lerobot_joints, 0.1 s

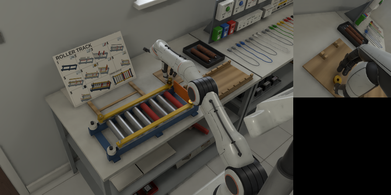R joints 14 62 42 -57 75 56, 823 -303 46, -1 1 -100, 21 -98 -2, 34, tips 21 39 176, 34 94 178, 9 95 178, -14 57 93, -30 55 85. Torso joints 455. Base. Camera -126 562 1106, 58 -42 -70, -59 -81 0
{"j1.pos": 14.2, "j2.pos": 62.2, "j3.pos": 42.3, "j4.pos": -57.3, "j5.pos": 74.7, "j6.pos": 55.9, "grip.pos": 25, "thumb_x.pos": 21.3, "thumb_y.pos": 38.6, "thumb_z.pos": 176.2, "index_x.pos": 33.9, "index_y.pos": 94.2, "index_z.pos": 177.8, "middle_x.pos": 8.8, "middle_y.pos": 94.6, "middle_z.pos": 178.1, "ring_x.pos": -13.7, "ring_y.pos": 56.9, "ring_z.pos": 93.2, "little_x.pos": -30.1, "little_y.pos": 55.4, "little_z.pos": 84.7, "t1.pos": 455.0, "forward.pos": 0.0, "left.pos": 0.0, "turn_left.pos": 0.0}

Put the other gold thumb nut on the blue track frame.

{"j1.pos": 14.4, "j2.pos": 60.0, "j3.pos": 48.1, "j4.pos": -56.4, "j5.pos": 68.2, "j6.pos": 58.4, "grip.pos": 25, "thumb_x.pos": 20.9, "thumb_y.pos": 38.7, "thumb_z.pos": 176.1, "index_x.pos": 33.9, "index_y.pos": 93.2, "index_z.pos": 177.8, "middle_x.pos": 8.8, "middle_y.pos": 93.1, "middle_z.pos": 178.1, "ring_x.pos": -13.7, "ring_y.pos": 56.9, "ring_z.pos": 92.6, "little_x.pos": -29.9, "little_y.pos": 55.1, "little_z.pos": 84.4, "t1.pos": 455.0, "forward.pos": 0.0, "left.pos": -0.1, "turn_left.pos": 0.0}
